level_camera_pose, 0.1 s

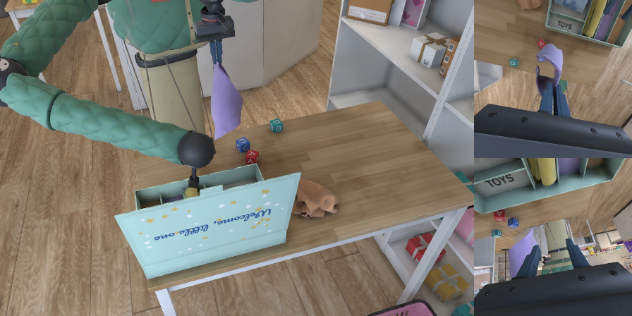R -166 723 811, -21 64 74, -96 -1 -27, 50. L -86 561 1047, 0 100 0, -96 0 -28, 5. Base. Camera 962, -3 68 73, 100 4 0
R459681453479564574404499473050 L479640512500600500404500472005 B500500500

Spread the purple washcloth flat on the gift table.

R458681453 L473640511500600500404500473000 B500500501
